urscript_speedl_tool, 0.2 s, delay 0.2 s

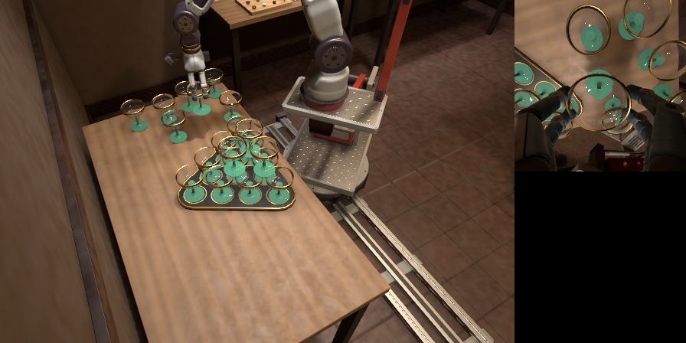R -224 736 1054, 0 100 0, -22 0 97, 73, tips 19 -46 147, 18 42 147, -18 40 147, -18 -45 147. Base. Camera 927, -2 75 67, 100 2 0

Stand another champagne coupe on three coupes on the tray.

speedl(in_tool([-0.042, -0.198, -0.027, 0.00, -0.03, 0.67]), a=5)
rq_move(139)
set_thumb([0.000, 0.000, 0.000])
set_index([0.000, 0.000, 0.000])
set_middle([0.000, 0.000, 0.000])
set_ring([0.000, 0.000, 0.000])
set_base([0.000, 0.000, 0.00])
